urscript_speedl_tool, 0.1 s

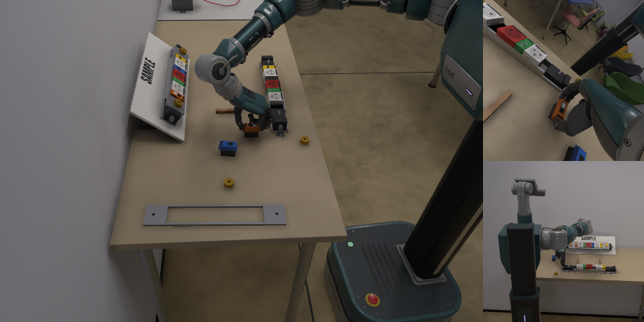R 41 706 857, 0 100 -1, 99 0 11, 41, tips 15 20 124, 24 75 125, 6 75 125, -10 40 65, -22 39 59. Base. Camera 744, 1 70 71, 100 -2 0

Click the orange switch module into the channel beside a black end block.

speedl(in_tool([0.000, 0.000, 0.000, 0.00, 0.00, 0.00]), a=5)
rq_move(190)
set_thumb([0.000, 0.000, 0.000])
set_index([0.000, 0.000, 0.000])
set_middle([0.000, 0.000, 0.000])
set_ring([0.000, 0.000, -0.012])
set_little([0.002, 0.010, -0.015])
set_base([0.000, 0.000, 0.00])
